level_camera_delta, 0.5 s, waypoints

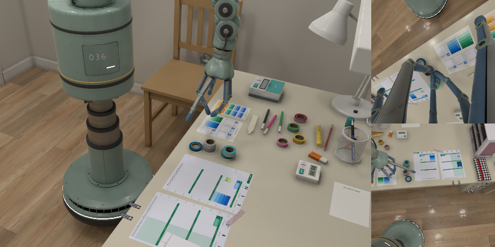R 117 707 1049, -11 98 -17, 94 4 -33, 2, tips 0 -7 188, 134 -43 169, 4 6 189, -4 6 189, -134 -43 169. Camera 807, 3 58 81, 100 -4 0

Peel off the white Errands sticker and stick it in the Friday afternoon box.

R514553525505543486515t500492504i505498496m504506503r496506503l495498496
